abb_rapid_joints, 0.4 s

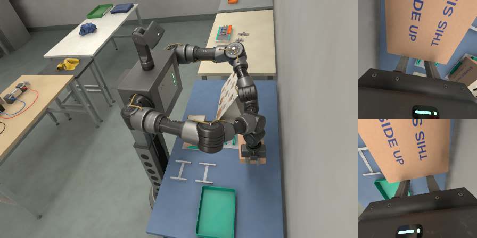R joints 95 16 -113 79 -70 9 53, 590 -172 177, 0 -1 -100, 98 18 0, 40. L joints 98 -2 -118 77 -64 13 -89, 554 28 176, 0 1 -100, -98 -18 0, 40. Torso joints 883. Base. Camera 634 -908 1222, -34 64 -69, 93 31 -17
T_ROB_R: MoveAbsJ [95.3,16.2,-113.4,79.2,-69.8,8.6,53.1], vmax, fine, tool0;
T_ROB_R: g_MoveTo 40.1;
T_ROB_L: MoveAbsJ [97.6,-1.8,-117.9,77.4,-64.3,13.1,-89.0], vmax, fine, tool0;
T_ROB_L: g_MoveTo 40.2;
Set_torso [882.7];
Set_base [0.0,0.0,0.0];

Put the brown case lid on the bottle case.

T_ROB_R: MoveAbsJ [95.7,17.1,-112.5,82.5,-69.7,7.5,55.2], vmax, fine, tool0;
T_ROB_L: MoveAbsJ [98.1,-1.3,-116.9,80.2,-64.4,11.8,-86.9], vmax, fine, tool0;
T_ROB_L: g_MoveTo 40.0;
Set_base [-77.9,-3.6,5.4];
